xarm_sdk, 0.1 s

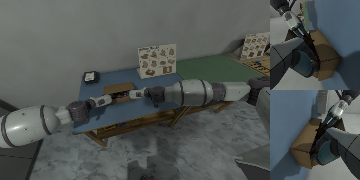R 665 -113 92, 86 0 -52, 0 100 1, 0, tips 22 48 153, 31 65 155, 6 66 153. L 662 100 91, 85 0 -52, -1 100 -2, 0, tips 22 -46 152, 28 -63 154, 6 -63 153. Base. Head -13 48. Camera 190 -18 645, 65 -15 -75, -23 -97 0
right.set_servo_cartesian([665.4, -112.7, 91.8, 178.7, 58.8, 178.6])
right.set_gripper_position(0)
right.move_thumb(22.1, 48.2, 153.4)
right.move_index(30.9, 65.0, 155.5)
right.move_middle(6.3, 65.6, 152.7)
left.set_servo_cartesian([662.1, 100.3, 91.0, -177.6, 58.7, -177.4])
left.set_gripper_position(0)
left.move_thumb(21.7, -45.5, 152.2)
left.move_index(28.3, -62.7, 153.8)
left.move_middle(6.2, -62.6, 152.8)
base.move(0.0, 0.0, 0.0)
head.move(-13.1, 48.5)

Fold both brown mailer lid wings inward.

right.set_servo_cartesian([664.8, -112.6, 87.1, 180.5, 60.7, 180.7])
right.move_thumb(26.4, 82.5, 137.3)
right.move_index(28.9, 41.2, 144.5)
right.move_middle(6.8, 57.9, 148.9)
left.set_servo_cartesian([662.0, 101.1, 88.3, -179.5, 60.7, -179.5])
left.set_gripper_position(2)
left.move_thumb(25.6, -75.0, 140.0)
left.move_index(28.8, -42.0, 143.7)
left.move_middle(6.7, -55.3, 149.0)
base.move(-0.1, 0.0, 0.0)
head.move(-13.0, 48.4)
